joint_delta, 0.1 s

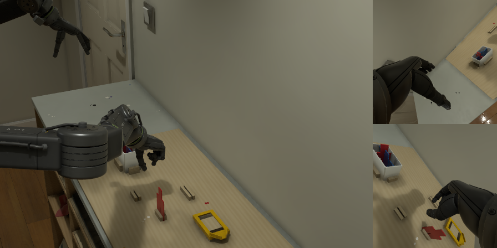R joints 91 29 -108 100 53 -49 62, 558 -23 994, 1 2 -100, 90 44 2, 10, tips 13 23 105, 13 55 105, 6 37 62, -8 33 55, -18 33 50. L joints -30 84 55 125 81 -81 31, 420 384 1184, 0 0 -100, -100 0 0, 81, tips 13 10 103, 18 -89 104, 3 -90 105, -11 -90 102, -24 -88 86. Torso joints 799. Base. Camera 274 -1188 1767, 28 83 -48, 95 -31 1

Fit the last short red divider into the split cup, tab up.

R500546497521468425611500t500500500i499501500m500500500r500500500l500500500 L502502502498503498500500 T498 B500500500
